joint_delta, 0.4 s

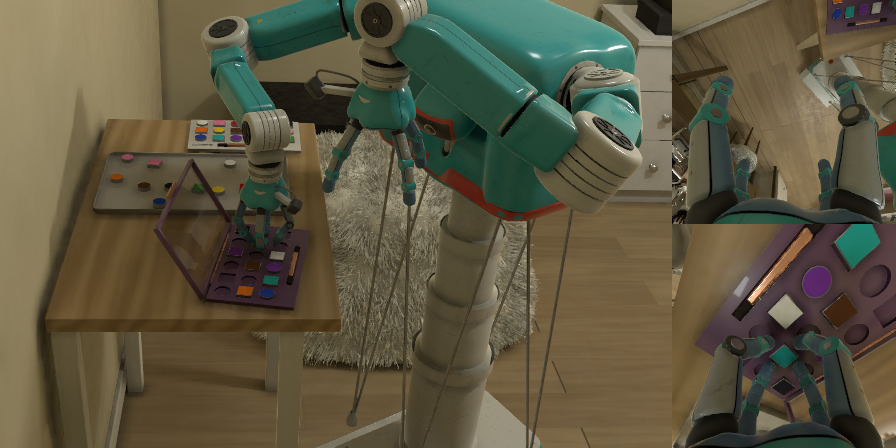R joints 62 42 -75 110 69 -84 118, 381 -140 29, 0 0 -100, 79 -61 0, 32, tips 0 -23 123, 23 0 123, 0 23 124, -23 0 123. L joints 86 59 -46 101 -76 115 -26, 432 242 359, 0 0 -100, 0 -100 0, 126, tips 0 73 123, 73 0 123, 0 -73 123, -73 0 123. Torso joints 455. Base. Camera 1069 1075 911, -49 -70 -52, -84 54 6

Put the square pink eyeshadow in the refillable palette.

R495574523563525492487499t500500500i499500500m500499500r501500500 L500500500500500500501500 B500500500
